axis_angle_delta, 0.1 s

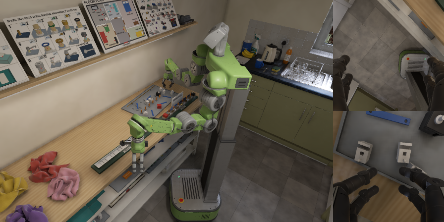R 263 -724 928, 0 0 -100, 100 -7 0, 36, tips 18 -26 147, 18 26 147, -18 26 147, -18 -26 147. L 480 420 1147, 0 0 -100, 0 -100 0, 126, tips 18 74 147, 18 -74 147, -18 -74 147, -18 74 147. Base. Camera 411 1206 2068, -6 -80 -60, -100 4 5

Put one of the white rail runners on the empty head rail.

right position: 1.3 0.7 0.3; rotation: 0.02 0.02 -1.00 2.5; gripper: 3.6; thumb: 0.0 0.0 -0.1; index: 0.0 0.0 0.0; middle: 0.0 0.0 0.0; ring: 0.0 0.0 0.0
left position: 0.0 0.0 0.0; rotation: -0.80 -0.60 0.01 0.1
base: 0.0 0.0 0.0
